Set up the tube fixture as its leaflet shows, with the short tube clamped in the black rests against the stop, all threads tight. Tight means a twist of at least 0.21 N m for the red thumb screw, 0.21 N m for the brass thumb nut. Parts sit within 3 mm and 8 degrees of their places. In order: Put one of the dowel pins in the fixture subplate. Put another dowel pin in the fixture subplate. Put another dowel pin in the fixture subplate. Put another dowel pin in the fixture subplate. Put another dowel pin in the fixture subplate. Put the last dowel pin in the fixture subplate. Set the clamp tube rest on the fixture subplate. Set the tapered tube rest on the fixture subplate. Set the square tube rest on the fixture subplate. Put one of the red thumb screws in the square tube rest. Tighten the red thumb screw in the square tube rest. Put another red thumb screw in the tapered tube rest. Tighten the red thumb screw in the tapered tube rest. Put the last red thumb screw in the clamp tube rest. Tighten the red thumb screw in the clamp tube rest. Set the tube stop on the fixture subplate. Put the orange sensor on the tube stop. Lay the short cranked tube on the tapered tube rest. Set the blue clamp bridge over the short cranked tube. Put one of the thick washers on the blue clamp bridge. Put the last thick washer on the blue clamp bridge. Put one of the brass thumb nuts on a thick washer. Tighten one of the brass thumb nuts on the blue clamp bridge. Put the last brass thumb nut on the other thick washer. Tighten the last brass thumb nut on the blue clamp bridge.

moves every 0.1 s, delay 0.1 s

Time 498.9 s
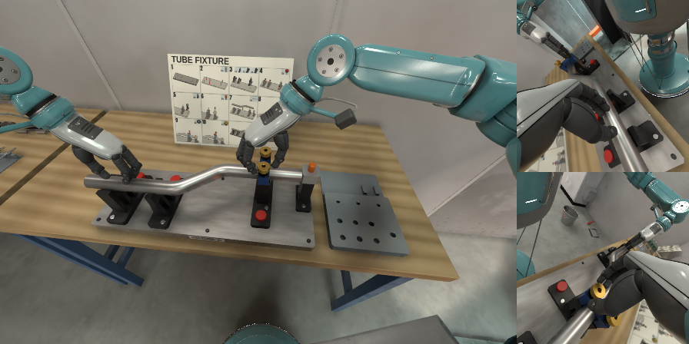C549 R504577327501600501405501470033t515522624i521571626m504571625e592533309 L421582325483599501402483503030t515476625i524431625m507431625e377533264

R499500500500446499500t500501500i500498500m500499500
R499501500500446499500t500505500i500494500m500495500
R499501501500445499500t500505500e448497509
R499501501500445499500t500505500i500495500m500495500e447491506
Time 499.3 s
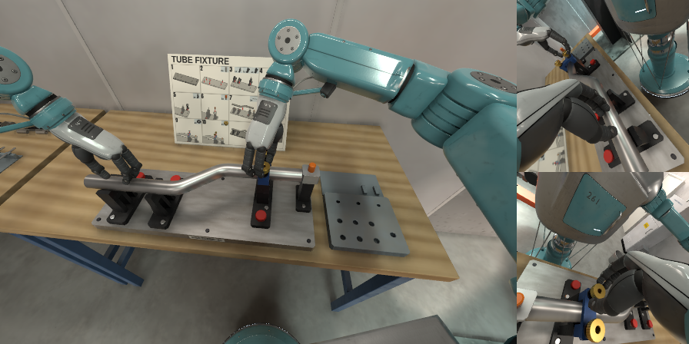C549 R503577326500600501455501411027t515525624i521567626m504568625e574538316 L421582325483599501402483503030t515476625i524431625m507431625e377533265

R500500501501446498500t500502500m499500500e454488501
R500500501501464498500t501516495i500488496m500496498
R500500502501489498500t503529489i499481492m500492496
R500500502501516499500t502529489i499481493
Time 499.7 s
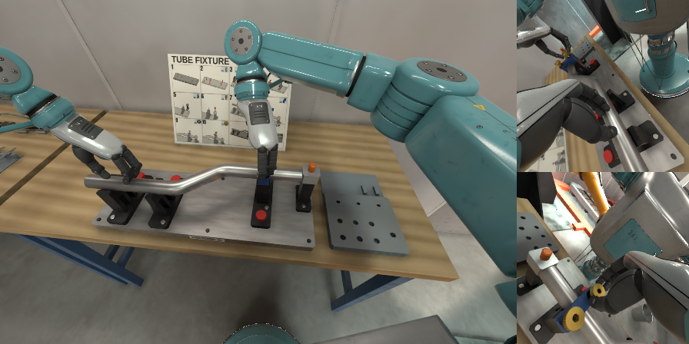C549 R503577326500600500515500401021t516528624i521564625m504564624e556535317 L421582325483599501402483503030t515476625i524431625m507431625e377533265

R500500501502538499500i499481493m500493498
R500500501501549500500t502526490e544500498
R500500501501552500500t503524492i499482494m501494499
R500500501501553500500t503521493i498484495m501495499 Li500495500
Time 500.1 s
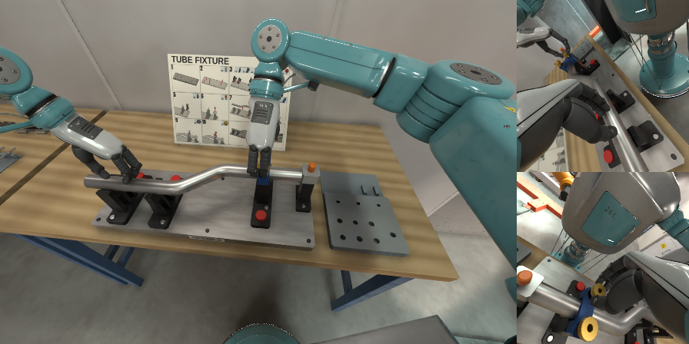C549 R503576326501600501452502412019t514530624i522564625m504563624e572535316 L421581325483599501402483503030t515476625i524431625m507431625e377533264

R500500501501553501500t503519494i498486496e549495487
R500500501500552501500t503516495i498488496m500496498
R500500502500552501500t502513496i499490497m500497499 Li500496501
R500500502501550501500t502511497i499491497m500498499
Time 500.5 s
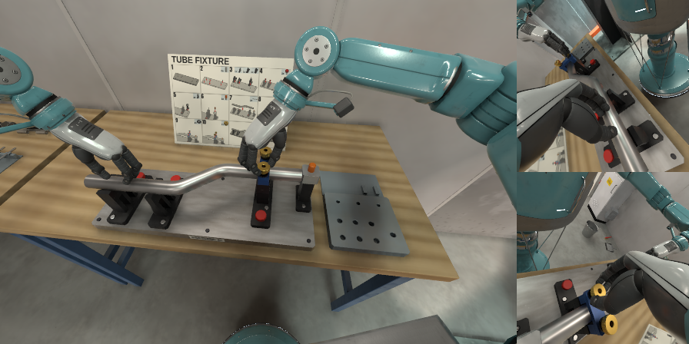C549 R503577326502600501404502472020t515529624i521565625m504563624e591533310 L421582325483599501402483503030t515476625i524430625m507431625e377533265

R500500502501546501500e521481487 Lm499499501
R500500502501544501500
R500500501501544500500t502514496i500489497
R500500501500544500500t502515496i500488497m500497499e497495501
